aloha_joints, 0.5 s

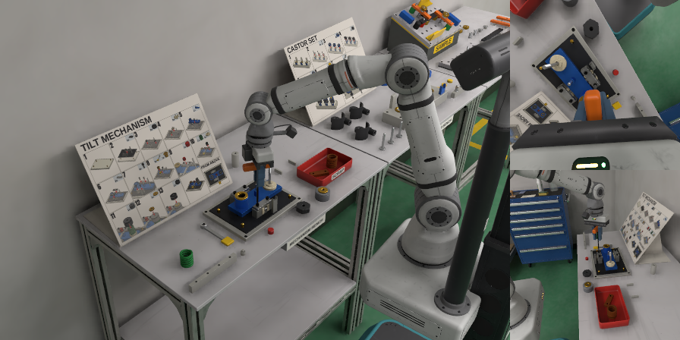R joints -28 14 103 0 62 -27, 485 228 142, 1 0 -100, -82 58 0, 17. Torso joints 404. Camera -320 1263 1081, 51 -64 -57, -78 -62 0
[-0.493, 0.247, 1.803, 0.000, 1.084, -0.465, 0.16, 0.404]

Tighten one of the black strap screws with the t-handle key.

[-0.489, 0.258, 1.788, -0.001, 1.089, -1.664, 0.00, 0.404]
